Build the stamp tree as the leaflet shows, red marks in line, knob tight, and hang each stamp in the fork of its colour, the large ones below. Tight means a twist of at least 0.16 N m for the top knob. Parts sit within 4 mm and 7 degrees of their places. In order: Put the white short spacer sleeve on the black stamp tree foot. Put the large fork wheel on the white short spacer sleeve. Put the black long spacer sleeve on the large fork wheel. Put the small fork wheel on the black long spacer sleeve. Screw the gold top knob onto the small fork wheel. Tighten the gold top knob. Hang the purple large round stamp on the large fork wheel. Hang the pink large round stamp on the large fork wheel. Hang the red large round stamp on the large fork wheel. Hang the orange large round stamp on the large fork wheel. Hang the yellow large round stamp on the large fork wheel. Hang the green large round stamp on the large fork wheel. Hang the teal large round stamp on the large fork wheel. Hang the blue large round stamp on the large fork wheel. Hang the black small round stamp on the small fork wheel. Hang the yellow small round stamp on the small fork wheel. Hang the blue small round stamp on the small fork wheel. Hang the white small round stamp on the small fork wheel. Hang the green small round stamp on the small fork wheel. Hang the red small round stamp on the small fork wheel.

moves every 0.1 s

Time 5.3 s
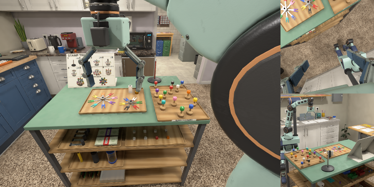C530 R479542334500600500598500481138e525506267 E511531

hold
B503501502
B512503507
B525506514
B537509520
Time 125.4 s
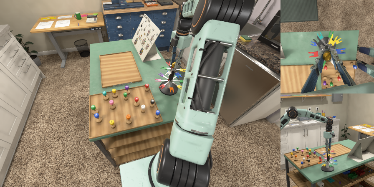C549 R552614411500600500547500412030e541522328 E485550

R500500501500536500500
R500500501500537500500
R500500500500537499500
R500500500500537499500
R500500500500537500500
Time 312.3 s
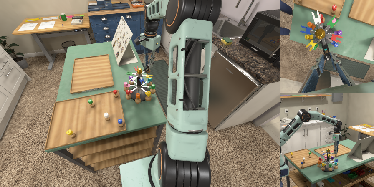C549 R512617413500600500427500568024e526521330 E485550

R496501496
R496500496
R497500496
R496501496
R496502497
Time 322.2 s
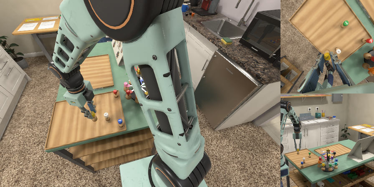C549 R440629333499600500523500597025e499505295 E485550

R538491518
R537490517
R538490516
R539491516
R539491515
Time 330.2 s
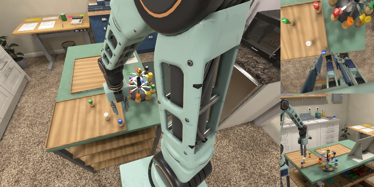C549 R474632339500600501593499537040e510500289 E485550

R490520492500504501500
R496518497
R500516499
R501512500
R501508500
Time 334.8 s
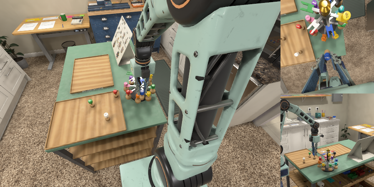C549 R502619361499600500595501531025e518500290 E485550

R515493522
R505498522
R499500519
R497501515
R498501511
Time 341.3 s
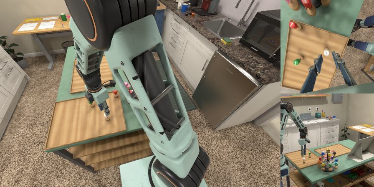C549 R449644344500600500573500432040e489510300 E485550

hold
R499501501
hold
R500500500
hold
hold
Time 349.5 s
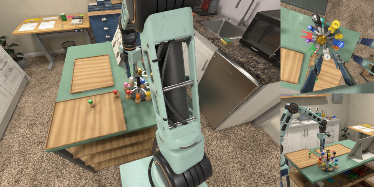C549 R486619385500600500573500432040e505509309 E485550

hold
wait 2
R497494497
R493488493
R487483489500502500500
R482483486500504500500
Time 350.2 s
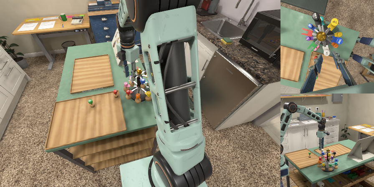C549 R483614383500600500572500431040e505507306 E485550

R474490488500509500500
R468500490499515500500
R465507493499517500500
R465510495500517500500
R464510495500517500500
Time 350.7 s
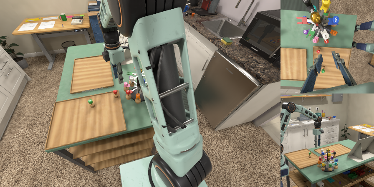C549 R469613378500600500555500417040e499508304 E485550

R464512493500517500500
R464514493500517500500
R465515493500516501500
R465515494500516501500
R464515493500517500500
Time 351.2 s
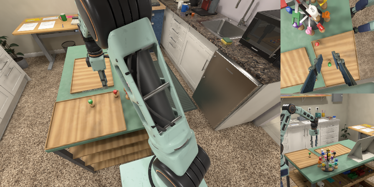C549 R447621374501600499523499403040e487514306 E485550

R464515493501517500500
R465515494501517501500
R463515494500517501500
R462516494500516500500
R466517495501514500500
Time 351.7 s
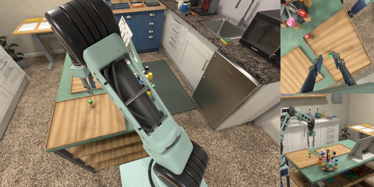C549 R429629371501600499494499400040e474523307 E485550

R473518496501513501500
R484520498500509501500
R493522499500504500500
R497519500
R498514500
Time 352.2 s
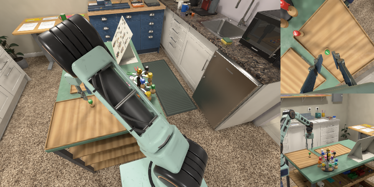C549 R419640370501600500478500403040e467530308 E485550

R499511501
R500508501
R500505501
R500503500
hold
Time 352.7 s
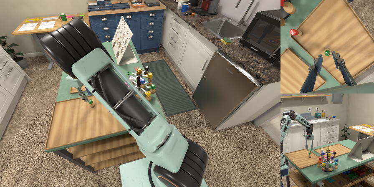C549 R419644370501600500478500402040e466532310 E485550

hold
hold
R501504500
R501508499
R501512499500501501500
R501513499
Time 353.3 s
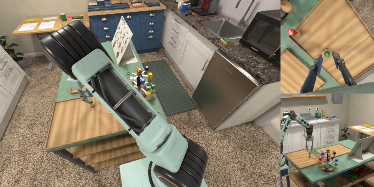C549 R419647370501600500478500402040e465533310 E485550

R501514500
R500514501
R500511501
R500507501
R499503500
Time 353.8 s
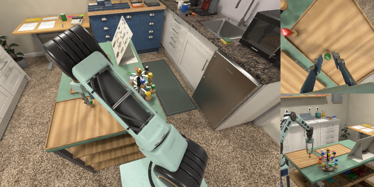C549 R419654370500600500477500403040e464536312 E485550

hold
hold
R500500500500500500481
hold
hold
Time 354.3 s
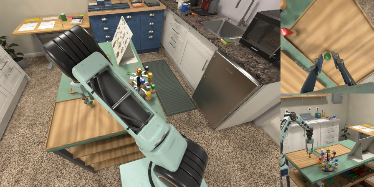C549 R419654370500600500477500403032e464536312 E485550

hold
hold
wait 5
R500493500
R500485499
R500476499
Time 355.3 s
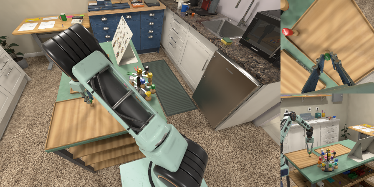C549 R419651370500600500477500403024e465534311 E485550

R501471499
R503464503
R508462508
R519469516
R530479523
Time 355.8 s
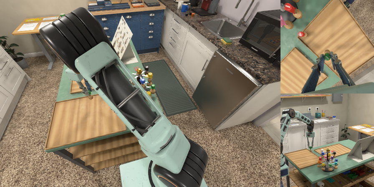C549 R423633373500600500477500403024e470527309 E485550

R535486526
R535488526
R534487524
R535485524
R536485524
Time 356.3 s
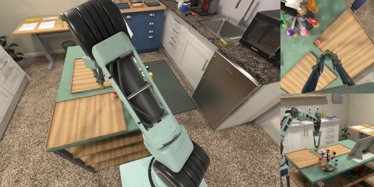C549 R440626386500600500477500403024e479523314 E485550

R536487525
R534486526
R532486524500499499500
R531488521
R528492517
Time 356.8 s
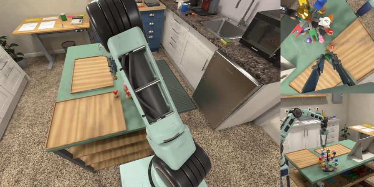C549 R460618400500600500478500402024e487523320 E485550

R526496510
R524499504
R519500501
R513500501
R508500501
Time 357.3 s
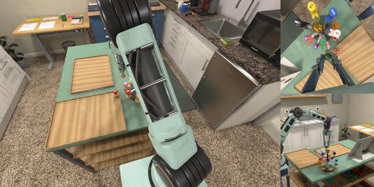C549 R471617403500600500478500402024e491522321 E485550

R507500500
R505500500
R504500500
hold
hold
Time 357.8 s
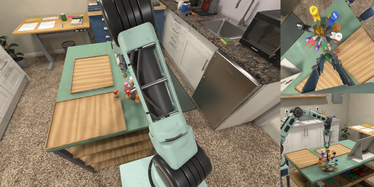C549 R474617403501600500478500402024e493521321 E485550

hold
R501500500
R503500500
R505499500
R506499499
R506500499
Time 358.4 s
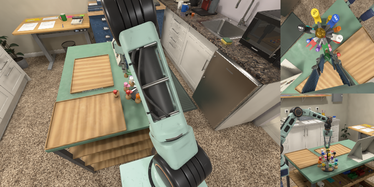C549 R477617403501600500478500402024e493521321 E485550

R505500499
R505499499
R505499498
R506500498
R506501498
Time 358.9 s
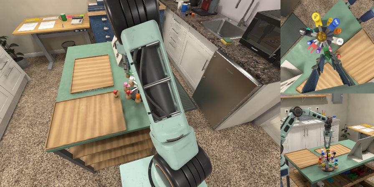C549 R480617402500600500478500402024e495519320 E485550

R505502499
R503503499
R502503499
hold
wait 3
R501501501
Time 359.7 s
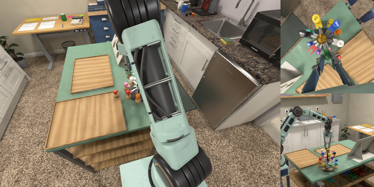C549 R481618401501600500478500402024e495519320 E485550

R501502501
R501502501
hold
hold
R500500500500500500515
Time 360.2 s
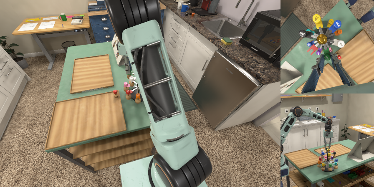C549 R481619402501600500478500402024e495519320 E485550

hold
hold
hold
hold
hold
R494497501
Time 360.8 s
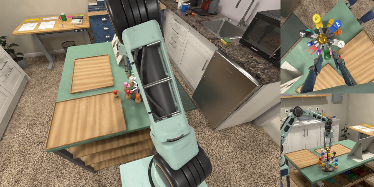C549 R481619402501600500478500402040e495519320 E485550

R487494503
R480492505
R475493504500501500500
R469497497500504500500
R466504487500507500500
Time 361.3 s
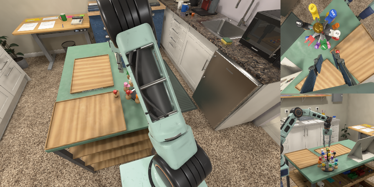C549 R470616403501600500475500403040e491522321 E485550

R467510480501509500500
R472516478501510501500
R479524479500510501500
R487531482500509500500
R494534490500507500500
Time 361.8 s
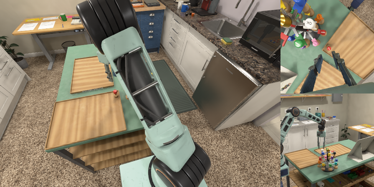C549 R456626392501600500459501409040e483522316 E485550

R498533497500504500500
R500529500500502500500
R500524500
R500518499
R499514499500500501500
